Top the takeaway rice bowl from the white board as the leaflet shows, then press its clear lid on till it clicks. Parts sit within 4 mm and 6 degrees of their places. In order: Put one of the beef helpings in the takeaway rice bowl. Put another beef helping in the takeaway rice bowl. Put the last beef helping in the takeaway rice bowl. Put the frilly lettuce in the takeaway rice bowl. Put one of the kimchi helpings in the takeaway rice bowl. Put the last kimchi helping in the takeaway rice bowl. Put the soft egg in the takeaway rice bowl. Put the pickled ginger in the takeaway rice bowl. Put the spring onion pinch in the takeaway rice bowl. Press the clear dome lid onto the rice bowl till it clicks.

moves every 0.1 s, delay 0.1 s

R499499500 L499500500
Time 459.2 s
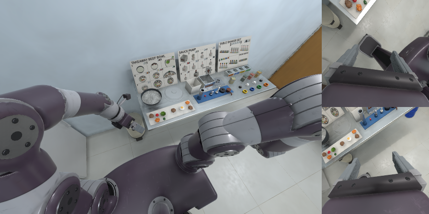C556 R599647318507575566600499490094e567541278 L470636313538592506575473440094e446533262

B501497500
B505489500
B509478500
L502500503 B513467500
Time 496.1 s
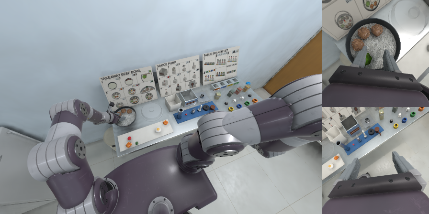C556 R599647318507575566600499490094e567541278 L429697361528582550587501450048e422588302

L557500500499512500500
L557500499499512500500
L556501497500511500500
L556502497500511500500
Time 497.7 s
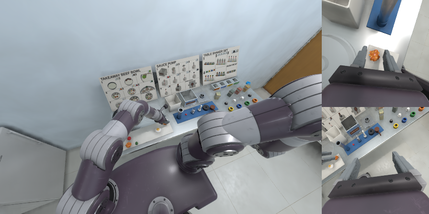C556 R599647318507575566600499490094e566541277 L512707360546585525549500413048e472600310

L498504500
L499503500
hold
hold
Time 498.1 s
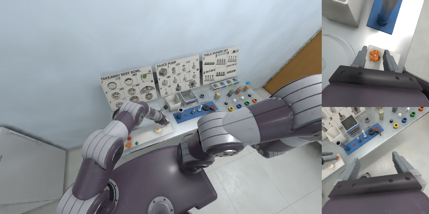C556 R599647318507575566600499490094e566541277 L512708360547585526549500413048e472601310

hold
L499504498
L499509497
L500512498
L500511499
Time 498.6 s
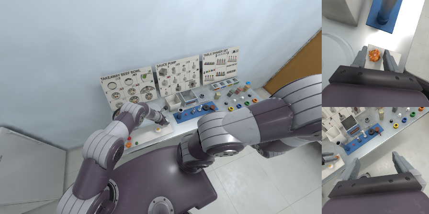C556 R599647318507575566600499490094e566541277 L512711359547585526549500413048e472604310

L500509499
L500506499
L499503499
hold
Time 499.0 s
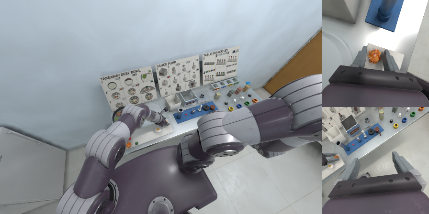C556 R599647318507575566600499490094e566541277 L513715359547585525549500413048e472607310

hold
hold
L500499499500500500497
L500499499500500500496
hold
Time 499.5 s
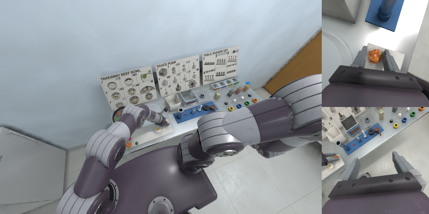C556 R599647318507575566600499490094e566541277 L513715359547585526549500413045e472607310

L499499499500500500497
hold
L499499500501500500497
hold
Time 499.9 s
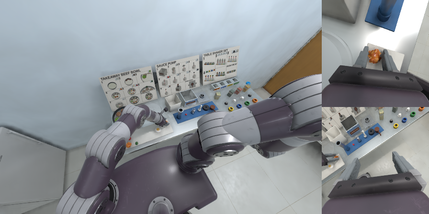C556 R599647318507575566600499490094e566541277 L513715359546585526549500413038e472607310

L499500499500500500497
hold
L499500499500500500497
hold
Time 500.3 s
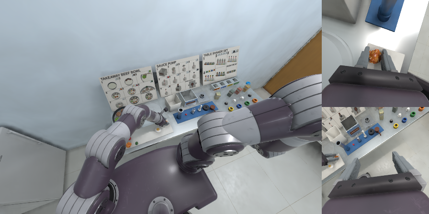C556 R599647318507575566600499490094e566541277 L513715359546585526549500413035e472607310

hold
L499495499
L500488500
L495481500
L485477498
L472477496
